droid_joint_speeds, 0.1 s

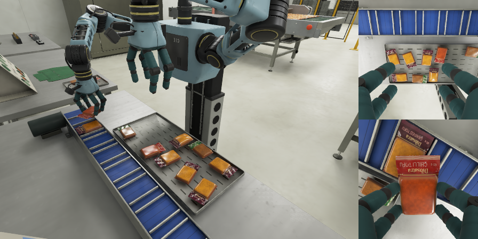R joints 111 19 -117 86 112 -73 121, 498 -59 973, 0 0 -100, 48 -88 0, 48, tips 19 -32 131, 19 32 131, -19 32 131, -19 -32 131. L joints 148 55 -126 91 121 -104 120, 445 323 1201, 0 0 -100, 0 -100 0, 63, tips 19 40 131, 19 -40 131, -19 -40 131, -19 39 131. Torso joints 704. Base. Camera 695 732 1388, -54 -65 -54, -77 64 1

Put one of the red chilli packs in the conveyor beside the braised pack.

[0.06, 0.14, -0.17, -0.04, 0.03, 0.06, 0.81, 0.71, 0.000, 0.000, 0.000, 0.000, 0.000, 0.000, 0.000, 0.000, 0.000, 0.000, 0.000, 0.000, 0.00, 0.01, 0.00, 0.01, 0.00, 0.00, 0.00, 0.43, 0.000, 0.000, 0.000, 0.000, 0.000, 0.000, 0.000, 0.000, 0.000, 0.000, 0.000, 0.000, 0.002, 0.000, 0.000, 0.00]
